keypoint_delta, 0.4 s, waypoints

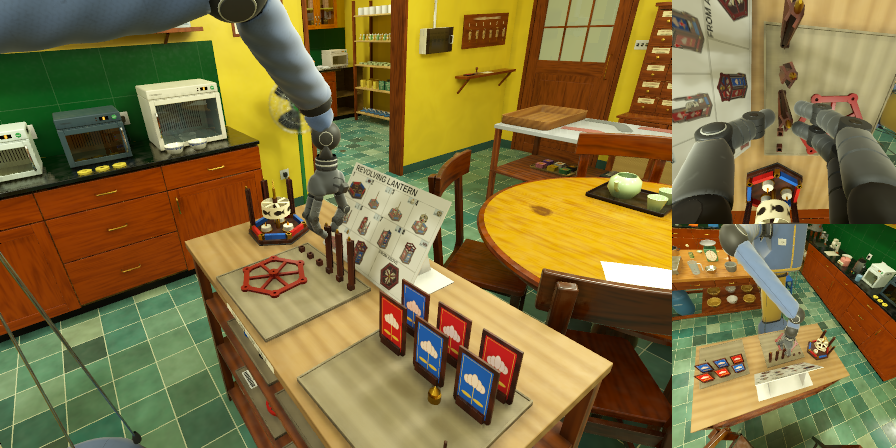R -49 520 1001, -4 100 -4, -81 -6 -58, 23, tips 0 -23 177, 15 22 178, -15 22 178. Base. Camera 679, -2 45 89, 100 5 0

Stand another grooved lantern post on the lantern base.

R499527499491500494510501507t500506500i500494500m500494500 B500500500
